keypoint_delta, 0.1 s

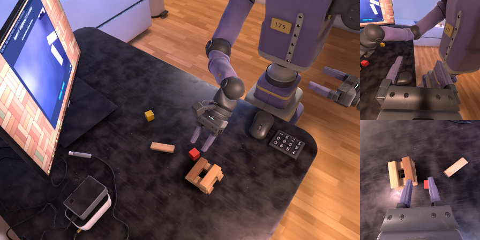R 26 630 415, -51 68 -52, -72 0 70, 32. L 347 492 517, -70 7 71, 71 1 70, 68. Camera 1459, -4 78 62, 100 5 0

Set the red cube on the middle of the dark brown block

R508517515486496504487496517 L500500500500500500500500500
